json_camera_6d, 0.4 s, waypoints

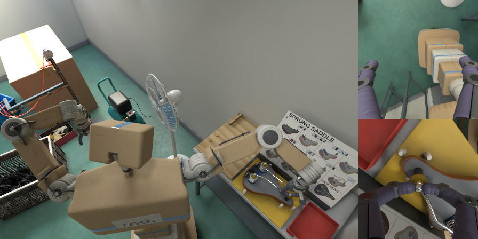R 545 375 1061, 7 64 77, -99 -7 15, 9, tips 0 -13 129, 0 13 130. L -456 118 1159, 6 63 77, 99 -14 3, 126, tips 0 75 146, 0 -74 147. Base. Camera 1203, -7 -63 -77
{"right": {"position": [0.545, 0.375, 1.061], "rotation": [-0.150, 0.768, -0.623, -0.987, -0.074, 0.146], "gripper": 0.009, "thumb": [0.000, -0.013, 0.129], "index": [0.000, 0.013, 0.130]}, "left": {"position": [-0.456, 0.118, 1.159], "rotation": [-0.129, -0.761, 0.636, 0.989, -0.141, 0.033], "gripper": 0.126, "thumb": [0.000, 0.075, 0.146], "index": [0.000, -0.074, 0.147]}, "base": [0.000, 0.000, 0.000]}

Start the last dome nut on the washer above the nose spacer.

{"right": {"position": [0.546, 0.376, 1.062], "rotation": [-0.857, 0.433, -0.281, -0.512, -0.639, 0.574], "gripper": 0.000, "thumb": [0.000, -0.009, 0.127], "index": [0.000, 0.003, 0.125]}, "left": {"position": [-0.455, 0.118, 1.159], "rotation": [-0.129, -0.760, 0.637, 0.989, -0.141, 0.032], "gripper": 0.126, "thumb": [0.000, 0.075, 0.146], "index": [0.000, -0.074, 0.147]}, "base": [0.000, 0.000, 0.000]}
